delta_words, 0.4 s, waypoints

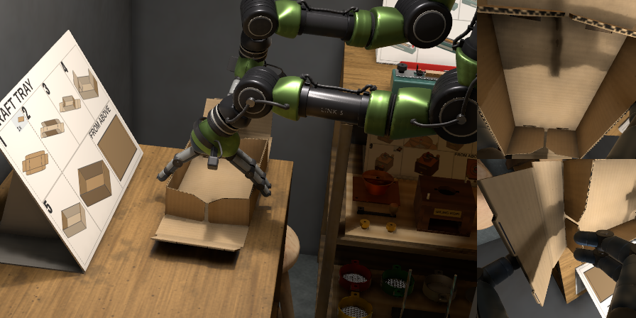R 34 754 1525, -21 90 -38, -16 -42 -89, 41, tips 0 -31 130, 12 28 130, -12 27 131. L -4 787 1304, 1 99 14, -99 -1 12, 126, tips 0 100 129, 12 -102 129, -12 -100 130. Camera 1642, 3 48 87, 100 -6 0

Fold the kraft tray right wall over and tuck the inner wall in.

R left 13 up 29 near 76 tipnear 4 tipleft 1 close 2t500502499i500500500m500500500 L right 1 down 6 near 1 tipright 1t500500500i500503503m500507506
